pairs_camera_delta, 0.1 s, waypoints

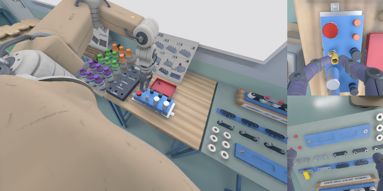R 614 217 207, 0 57 82, -72 -57 40, 126, tips 0 -74 146, 0 74 147. L 10 -42 599, 0 56 83, 51 -71 48, 9, tips 0 13 146, 0 -13 146. Base. Head 44 55. Camera 571, 0 -57 -82

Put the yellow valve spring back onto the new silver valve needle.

R: position x=-1 y=-1 z=+0 rotation rx=+0.1 ry=+0.0 rz=+0.0 | L: position x=+8 y=+9 z=-4 rotation rx=-0.2 ry=+0.3 rz=+0.3 grip=-9 thumb thumb_x=+0 thumb_y=-6 thumb_z=-2 index index_x=+0 index_y=+9 index_z=-4 | base forward=+1 left=+0 turn_left=+0.0 | head pan=-0.4 tilt=-0.2
